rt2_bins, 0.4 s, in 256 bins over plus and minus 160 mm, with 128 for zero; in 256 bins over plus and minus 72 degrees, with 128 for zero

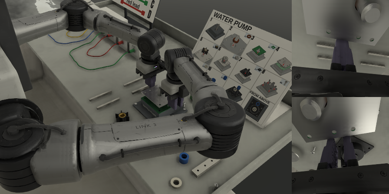R 541 -104 78, 1 -2 -100, 100 0 1, 15. L 541 41 79, 2 3 -100, -100 -2 -2, 0. Base. Camera 31 -610 687, 47 62 -64, 80 -59 1

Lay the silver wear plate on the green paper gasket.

0 128 128 112 128 128 128 215 128 128 112 128 128 128 255 128 128 128
